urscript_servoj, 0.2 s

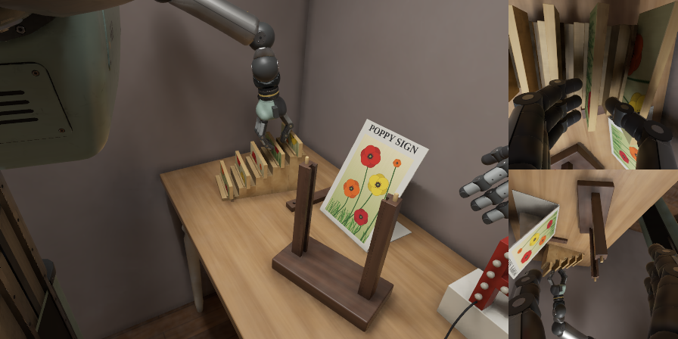R joints 104 13 -142 53 -34 76 -63, 626 -112 1130, -38 48 -79, -78 -62 0, 126, tips 0 -75 145, 23 74 147, 0 74 147, -23 74 147. L joints 70 70 -99 91 -53 -10 -73, 503 467 929, 17 -1 -99, 99 -3 17, 28, tips 0 24 145, 23 -22 146, 0 -22 147, -23 -22 147. Torso joints 908. Base. Camera 173 -411 1399, 24 82 -53, 96 -28 0
servoj([1.8068, 0.2232, -2.4832, 0.9233, -0.5904, 1.3184, -1.1058]) # right
rq_move(0) # right
set_thumb([0.000, -0.075, 0.145]) # right
set_index([0.023, 0.074, 0.147]) # right
set_middle([0.000, 0.074, 0.147]) # right
set_ring([-0.023, 0.074, 0.147]) # right
servoj([1.2263, 1.2157, -1.7203, 1.5802, -0.9288, -0.1733, -1.2803]) # left
rq_move(198) # left
set_thumb([0.000, 0.024, 0.145]) # left
set_index([0.023, -0.022, 0.146]) # left
set_middle([0.000, -0.022, 0.147]) # left
set_ring([-0.023, -0.022, 0.147]) # left
set_torso([0.908])
set_base([0.000, 0.000, 0.0000])

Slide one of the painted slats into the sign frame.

servoj([1.2157, 1.2091, -1.7217, 1.5727, -0.9180, -0.1751, -1.2755]) # left
set_thumb([0.000, 0.023, 0.145]) # left
